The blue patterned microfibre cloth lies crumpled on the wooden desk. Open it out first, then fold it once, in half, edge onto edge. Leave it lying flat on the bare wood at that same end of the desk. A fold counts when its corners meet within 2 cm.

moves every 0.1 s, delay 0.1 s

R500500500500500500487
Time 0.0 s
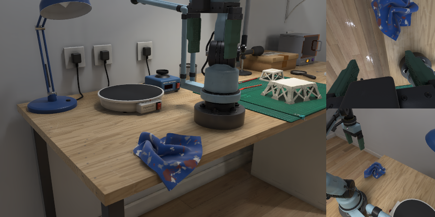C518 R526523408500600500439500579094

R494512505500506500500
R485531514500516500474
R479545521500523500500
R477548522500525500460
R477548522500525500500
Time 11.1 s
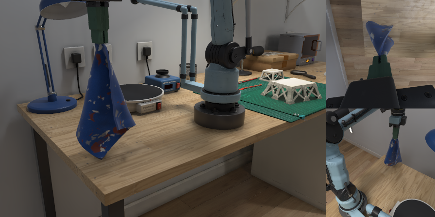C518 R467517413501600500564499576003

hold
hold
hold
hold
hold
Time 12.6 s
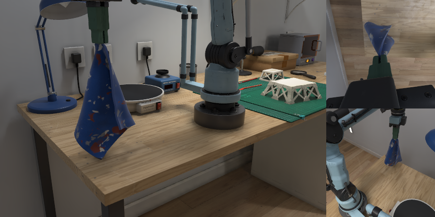C518 R467517413501600500564499576003

R481504488498500503500
R461507476495500506500
R451509470494500507500
R450510470494500508500
R453516472495500508500
R456524474495500507500
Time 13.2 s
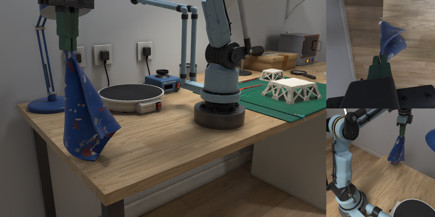C518 R450520402492599494564510576003

R466536480495500506500
R477547486496500505500
R488555493497500503500
R496557498498500502500
R499558500
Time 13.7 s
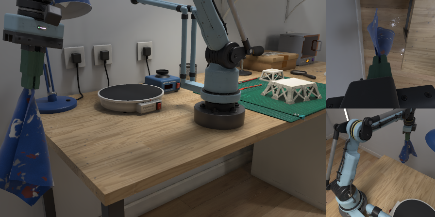C518 R435540393483598487562521575003

R500558500499500502500
R500557500
R502555501499500502500
R509548507498500502500
R516539513498500502500
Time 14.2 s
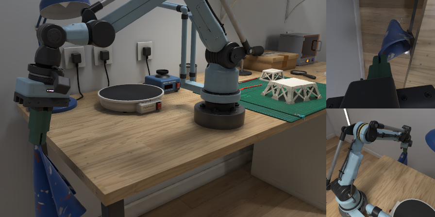C518 R435570394480597485562524575003

R522523518498500502500
R526510520498500503500
R528502522498500503500
R528500522498500502500
R529500523
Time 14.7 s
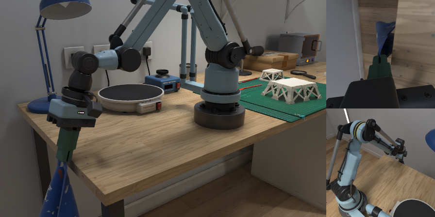C518 R446581402475595481560531574003

R531500525500500499500
R533500527502500497500
R537500530503500496500
R539500531504500495500
R539500531505500494500
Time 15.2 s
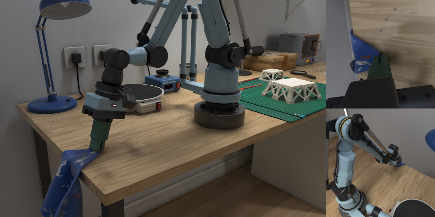C518 R460581414476595481561530574003

R539500531505500494500
R538500531505500494500
R539500531506500493500
R538499530506500493500
R537499530506500493500
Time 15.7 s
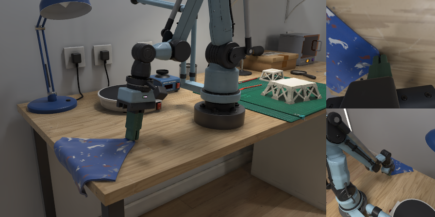C518 R483581431487599490563516576003

R536500529506500492500
R534500527506500492500
R534500527507500492500
R533500526507500491500
R531500525507500491500
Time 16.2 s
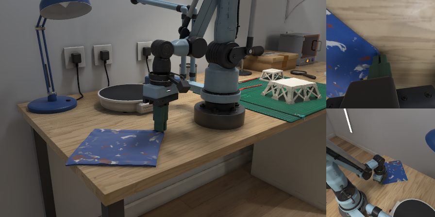C518 R501581446499600500564501577003

R519499516505500494500
R508499506
hold
hold
hold
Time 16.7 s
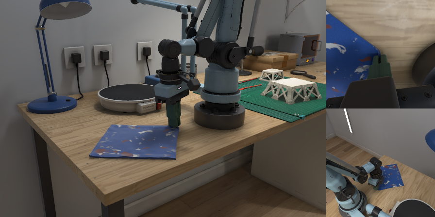C518 R510581452508599506564490576003

R500500500500500500525
hold
hold
hold
hold
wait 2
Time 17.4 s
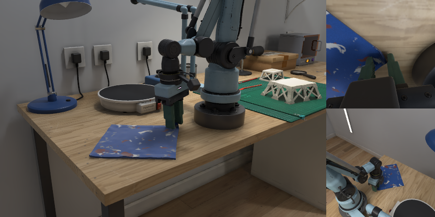C518 R510581452508599507564490576028

hold
R499494501500499500500
R498483501499497500500
R496476502499493501500
R489481502497485502500
R481489503496477502500
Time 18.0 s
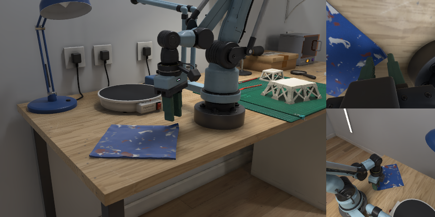C518 R509575453507600506560491579028

R477496502496473502500
R476499501497472503500
R476501501497472503500
R478501501497474503500
R486501501498484502500
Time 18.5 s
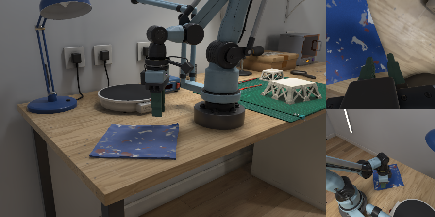C518 R497572454501600501515499599028

hold
hold
hold
hold
R501514500501501500500
R502526500501502500500
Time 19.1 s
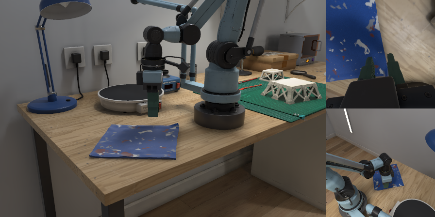C518 R494573454500600500506500600028

R501527499500502500500
R501519500
R500510499
R500503499500500500492
R500501498
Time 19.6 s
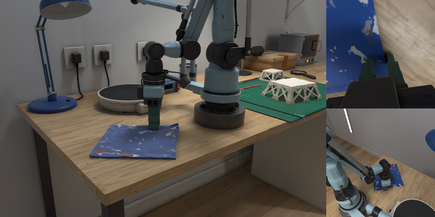C518 R495583454500600500508500600027

R500501497500500500485
R500501496
R500501496500500500490
R500501497500500500492
R500501497500500500494
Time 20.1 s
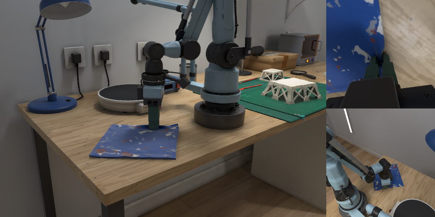C518 R495583452500600500508500600012

R500501496500500500494
R500501496500500500492
hold
R500501499500500500495
hold
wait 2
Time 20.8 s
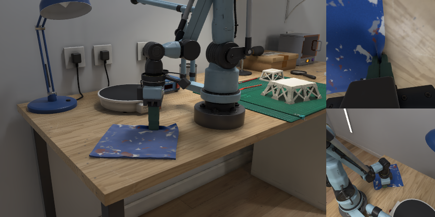C518 R495583451500600500508500600006

hold
hold
hold
R499488494503500500500
R499475488506500499500
R499469481510500499500
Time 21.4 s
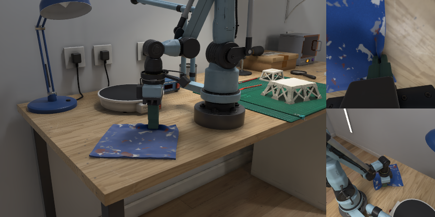C518 R494580449500600503508498600004

R499470476512500499500
R498474470516500499500
R498479464519500499500
R497491460519500499500
R497502459518501499500
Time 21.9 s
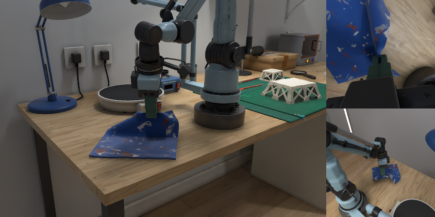C518 R494567437502597526507474596004

R497512461515501499500
R498517463513500499500
R498519470508500499500
R498518476503500500500
R498517480
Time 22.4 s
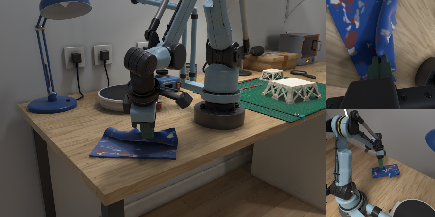C518 R492574416503587549507450587004

R498516482
R499511488
hold
hold
hold
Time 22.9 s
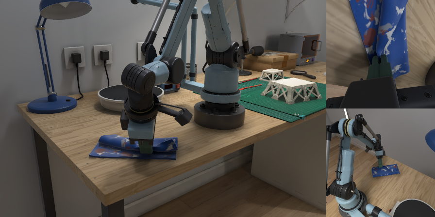C518 R492579410503587549507451587004

hold
hold
hold
hold
hold
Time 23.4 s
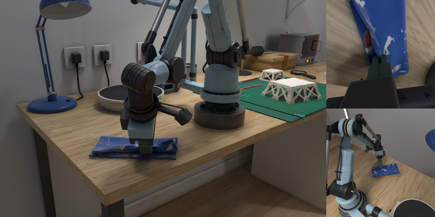C518 R492579410503587549507451587004

hold
R500500500500499500520
hold
hold
hold
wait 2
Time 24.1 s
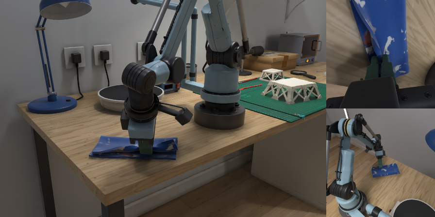C518 R492579410503587549507451587016

R500497498498501500500
R501487491492501500500
R503476484484500501509
R510467479480500501500
R517461478480500501513
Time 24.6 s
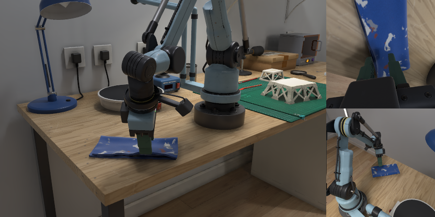C518 R492576408503591542507457590031

R524457478482500501500
R529455479483500501514
R531454479484500501500
R527460481486500501500
R517476489491500500500
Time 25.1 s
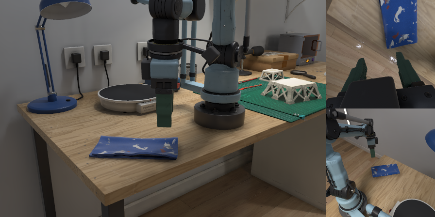C518 R504552396500600508508492599060

R506492496
hold
hold
hold
hold
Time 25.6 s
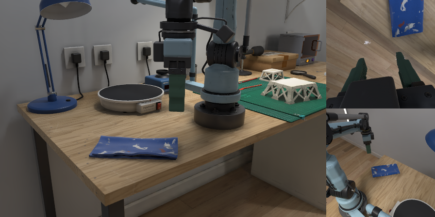C518 R508546393500600500508500600060

hold
hold
hold
hold
hold
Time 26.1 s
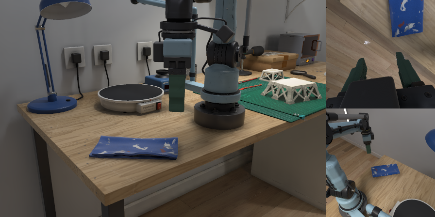C518 R508546393500600500508500600060

done
